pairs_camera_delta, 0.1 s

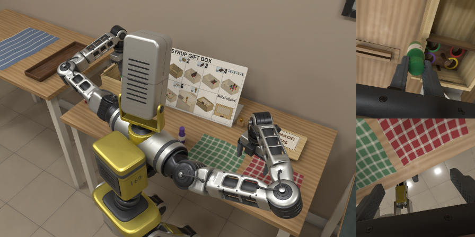R 275 164 1247, 1 74 67, 68 49 -55, 110. L -271 -235 1677, 0 74 67, 51 -58 64, 23. Base. Camera 1150, 0 -74 -67

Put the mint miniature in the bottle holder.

R: position x=+0 y=+0 z=+0 | L: position x=+25 y=-20 z=+28 rotation rx=+0.4 ry=+0.0 rz=+0.0 grip=-23 | base forward=+0 left=+0 turn_left=+0.0
